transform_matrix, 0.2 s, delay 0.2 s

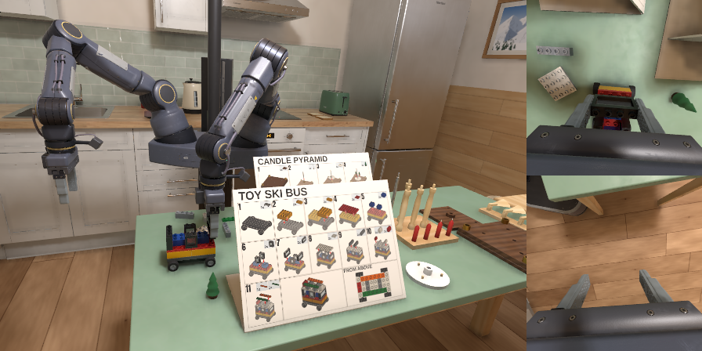R 494 -337 920, 0 0 -100, 97 26 0, 78. L 540 65 860, 1 0 -100, 97 26 1, 63. Base. Camera 1308 158 1298, -94 5 -34, 3 100 6
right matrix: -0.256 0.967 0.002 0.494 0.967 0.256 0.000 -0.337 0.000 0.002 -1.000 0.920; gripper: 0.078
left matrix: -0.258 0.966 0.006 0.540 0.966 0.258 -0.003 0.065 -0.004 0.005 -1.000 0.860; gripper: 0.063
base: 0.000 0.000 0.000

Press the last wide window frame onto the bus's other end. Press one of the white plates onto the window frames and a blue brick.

right matrix: -0.255 0.967 0.002 0.494 0.967 0.255 0.000 -0.337 0.000 0.002 -1.000 0.920
left matrix: -0.258 0.966 0.007 0.540 0.966 0.258 -0.002 0.064 -0.004 0.006 -1.000 0.847; gripper: 0.053
base: 0.000 0.000 -0.001
